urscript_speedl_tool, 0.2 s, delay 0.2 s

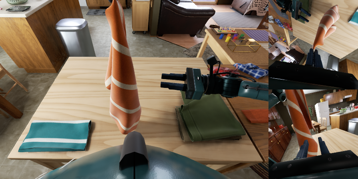R 109 323 335, -97 8 22, 22 0 98, 34. L -46 65 332, 27 85 46, -95 30 -1, 4. Base. Head 0 48. Camera 1420, 0 74 67, 100 0 0

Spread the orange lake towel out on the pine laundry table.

speedl(in_tool([0.021, -0.001, 0.103, -0.18, 0.04, 0.02]), a=5) # right
rq_move(176) # right
speedl(in_tool([0.000, 0.000, 0.000, 0.00, 0.00, 0.00]), a=5) # left
rq_move(255) # left
set_base([0.000, 0.000, 0.00])
set_head([0.00, 0.00])
